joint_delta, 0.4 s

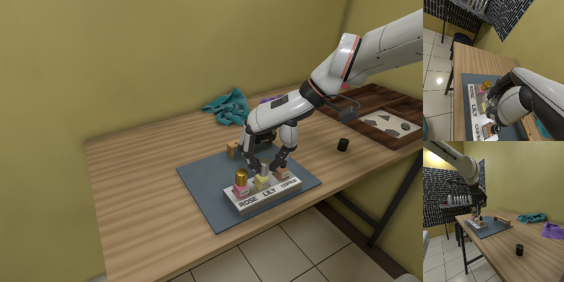R joints 13 -6 127 29 60 -108, 488 39 103, 0 0 -100, 60 80 0, 19, tips 21 46 176, 34 86 178, 9 86 177, -14 61 80, -31 59 72. Torso joints 417. Camera 112 348 513, 75 -33 -58, -42 -91 -3

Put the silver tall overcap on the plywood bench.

R499498497495506502485t502515496i498492497m500493497r500500500l501500500
